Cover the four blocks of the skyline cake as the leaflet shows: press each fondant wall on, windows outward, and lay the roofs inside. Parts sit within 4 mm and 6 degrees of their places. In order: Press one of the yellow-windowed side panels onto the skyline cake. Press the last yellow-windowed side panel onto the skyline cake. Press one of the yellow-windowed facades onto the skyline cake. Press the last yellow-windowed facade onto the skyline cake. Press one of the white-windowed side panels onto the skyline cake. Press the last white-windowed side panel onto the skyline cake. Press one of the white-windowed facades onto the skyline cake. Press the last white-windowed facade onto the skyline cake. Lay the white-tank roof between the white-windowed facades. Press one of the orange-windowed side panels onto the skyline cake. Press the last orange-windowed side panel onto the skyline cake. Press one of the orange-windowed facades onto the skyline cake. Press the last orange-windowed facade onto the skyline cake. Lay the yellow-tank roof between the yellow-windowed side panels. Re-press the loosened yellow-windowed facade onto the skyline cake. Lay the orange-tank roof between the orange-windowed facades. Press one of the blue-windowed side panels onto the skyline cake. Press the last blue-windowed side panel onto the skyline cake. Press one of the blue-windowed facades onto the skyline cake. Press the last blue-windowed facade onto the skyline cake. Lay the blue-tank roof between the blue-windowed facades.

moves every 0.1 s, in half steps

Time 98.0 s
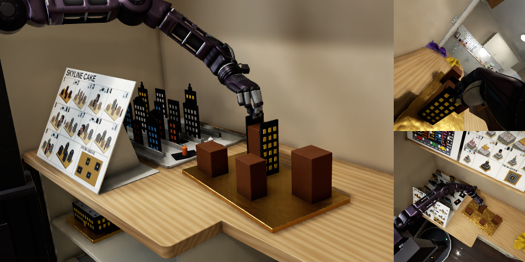C518 R531581528514595472547469417001t512533605i520546606m505546606r491535550l482534545e456507556

R496506500
R497504503
hold
hold
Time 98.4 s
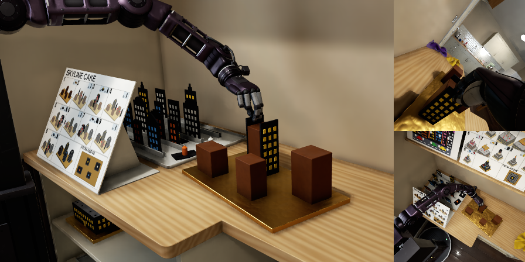C518 R531582528514595472547469417001t512533605i520546606m505546606r491535550l482534545e457509555

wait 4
R494496499
R494492499
hold
R497492501
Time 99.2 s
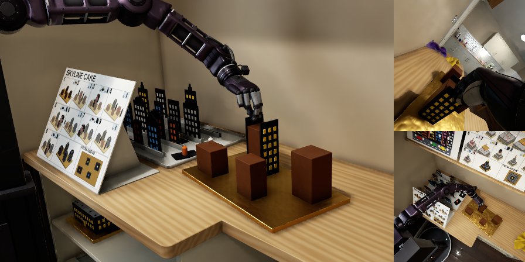C518 R531581528514595472547469417001t512533605i520546606m505546606r491535550l482534545e456508556

R496496500
R496498500
R496502500
R496502498
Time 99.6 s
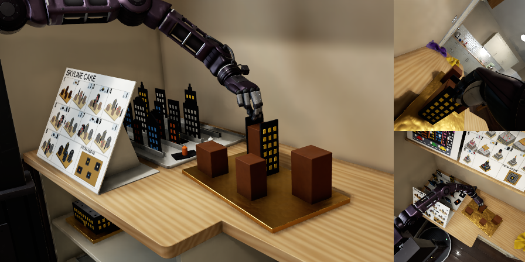C518 R531581528514595472547469417001t512533605i520546606m505546606r491535550l482534545e456508555

hold
hold
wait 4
R495496502501500498500
R495494502502500496500
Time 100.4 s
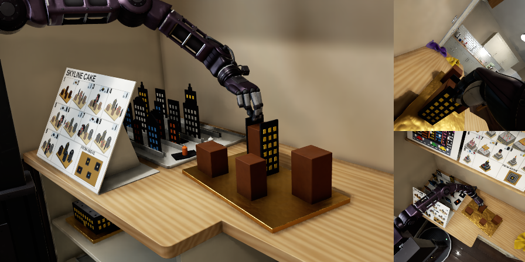C518 R531581528514595472547469417001t512533605i520546606m505546606r491535550l482534545e457508555

R495492502
Rt501506498i500497499m500496498
R497498501
R497504501
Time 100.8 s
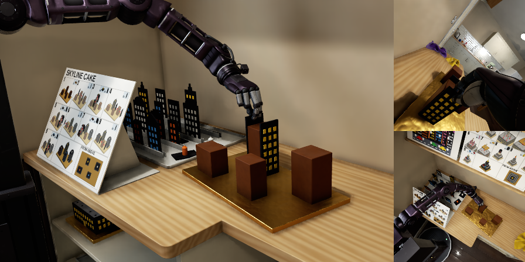C518 R531581528515595473546469417001t512533605i520546606m505546606r491535550l482534545e456507556

R496506500
hold
R496500500
hold
hold
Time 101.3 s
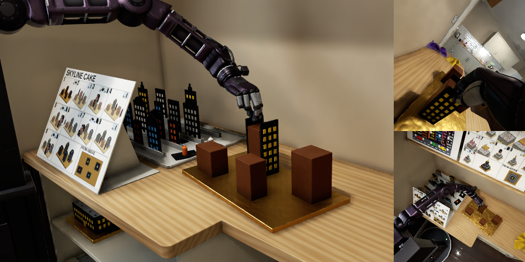C518 R531582528515595473546469417001t512533605i520546606m506546605r491535550l482534545e456508555

R496498500
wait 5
R497496497
R500496496
R501496494
R498498495
